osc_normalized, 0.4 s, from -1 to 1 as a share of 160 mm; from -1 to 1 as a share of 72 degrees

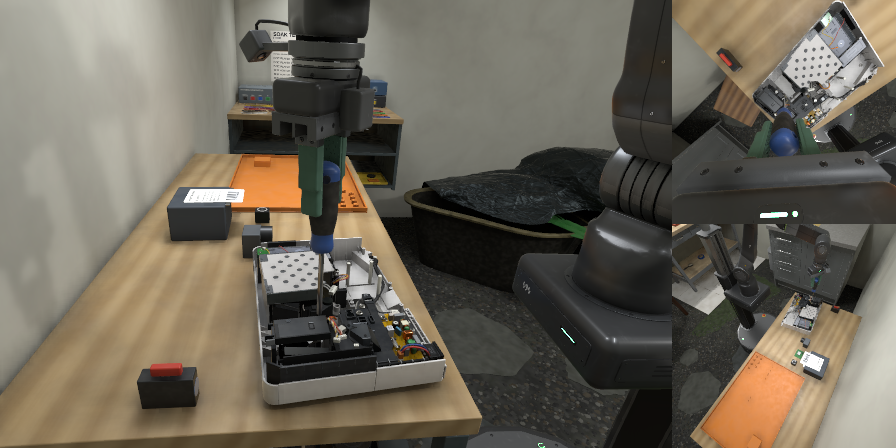R 551 119 228, -1 -1 -100, -52 -86 1, 33. Camera 566 523 379, -7 -91 -41, -100 6 5

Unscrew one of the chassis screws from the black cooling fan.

[-0.002, 0.000, -0.006, 0.009, 0.002, 0.642, 0.99]
